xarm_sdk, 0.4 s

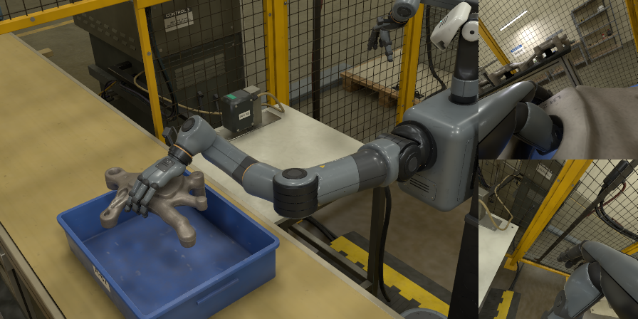R 564 -293 293, 0 0 -100, 94 -34 0, 96, tips 17 -13 122, 29 106 123, 6 107 125, -18 107 121. L 453 701 212, 10 37 -92, 28 -90 -33, 33, tips 26 -38 120, 28 -96 126, 6 -79 124, -16 -80 121. Camera -650 1176 1068, 69 -48 -53, -60 -79 -7
right.set_servo_cartesian([563.7, -293.3, 292.8, -179.9, 0.3, 70.2])
right.set_gripper_position(850)
right.move_thumb(16.9, -12.6, 122.0)
right.move_index(29.1, 106.0, 123.5)
right.move_middle(5.6, 106.9, 124.6)
right.move_ring(-18.0, 106.8, 121.1)
left.set_servo_cartesian([453.4, 701.0, 212.4, -160.4, -11.0, 13.3])
left.set_gripper_position(291)
left.move_thumb(26.0, -38.3, 119.6)
left.move_index(28.0, -95.9, 126.3)
left.move_middle(5.6, -79.2, 124.1)
left.move_ring(-15.6, -80.1, 120.8)

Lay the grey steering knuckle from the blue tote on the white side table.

right.set_servo_cartesian([562.7, -293.7, 292.5, -180.0, 0.3, 70.2])
left.set_servo_cartesian([453.0, 690.5, 237.8, -162.0, -11.9, 13.6])
left.set_gripper_position(161)
left.move_thumb(28.7, -69.6, 101.5)
left.move_index(27.1, -86.1, 128.0)
left.move_middle(5.6, -71.1, 122.1)
left.move_ring(-14.7, -69.7, 119.6)
